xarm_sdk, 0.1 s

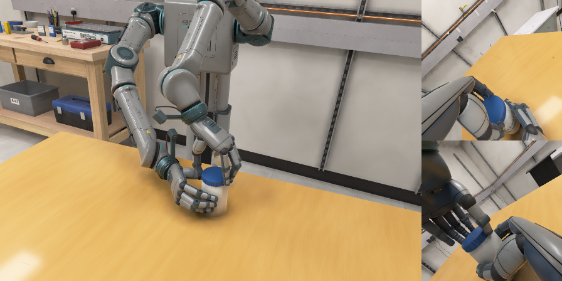R 628 207 56, -7 98 -16, 100 7 2, 55, tips 17 11 123, 21 82 123, 4 81 123, -12 82 120, -28 77 107. L 634 201 108, 0 2 -100, -22 -98 -2, 57, tips 15 -14 122, 21 -86 123, 4 -87 123, -13 -84 120, -28 -90 104. Camera 1238 330 507, -87 -20 -45, -25 97 6
right.set_servo_cartesian([627.8, 206.6, 56.3, 173.6, -80.7, 100.4])
right.set_gripper_position(505)
right.move_thumb(17.0, 10.9, 123.0)
right.move_index(20.6, 81.5, 122.8)
right.move_middle(3.6, 80.8, 123.0)
right.move_ring(-12.4, 81.5, 119.7)
right.move_little(-27.7, 77.0, 107.4)
left.set_servo_cartesian([633.8, 201.1, 107.6, -179.1, -0.1, -12.8])
left.set_gripper_position(524)
left.move_thumb(15.1, -14.5, 122.0)
left.move_index(20.8, -86.4, 123.1)
left.move_middle(4.2, -87.4, 123.4)
left.move_ring(-12.9, -83.9, 119.6)
left.move_little(-28.0, -90.5, 103.6)

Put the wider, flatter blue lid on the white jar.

right.set_servo_cartesian([627.2, 207.7, 55.6, 175.7, -80.8, 98.4])
right.set_gripper_position(372)
right.move_thumb(18.1, 46.5, 112.0)
right.move_index(20.2, 59.3, 119.9)
right.move_middle(3.9, 67.9, 120.4)
right.move_ring(-12.2, 77.6, 119.6)
right.move_little(-27.7, 75.2, 107.3)
left.set_servo_cartesian([632.8, 199.1, 105.0, -179.3, 0.1, -34.8])
left.set_gripper_position(385)
left.move_thumb(15.4, -41.9, 115.0)
left.move_index(20.4, -79.2, 123.9)
left.move_middle(5.6, -64.0, 119.2)
left.move_ring(-12.7, -83.6, 119.6)
left.move_little(-27.9, -91.9, 103.1)
